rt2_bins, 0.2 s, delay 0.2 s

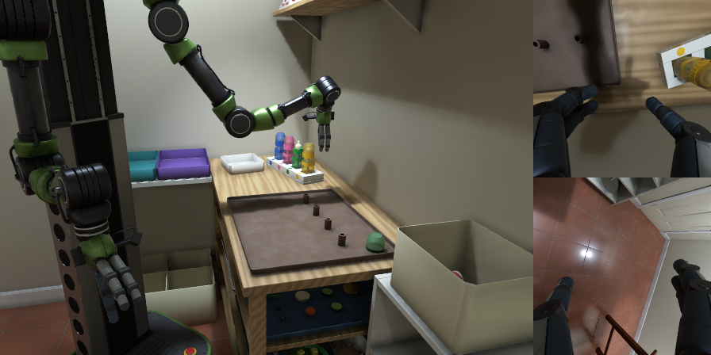R 471 -319 908, 66 -17 -73, 71 -18 68, 126, tips 0 -75 146, 12 74 147, -12 74 147. L 422 668 1005, 2 1 -100, -56 83 0, 63, tips 0 40 146, 12 -39 146, -12 -40 146. Base. Camera 994 -642 1350, -51 80 -32, 84 54 0

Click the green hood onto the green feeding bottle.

0 128 128 128 128 128 128 0 128 128 128 128 128 128 128 128 128 154 101 126 128 129 102 128 128 128 128 128 128 128 128 128 128 128 128 128
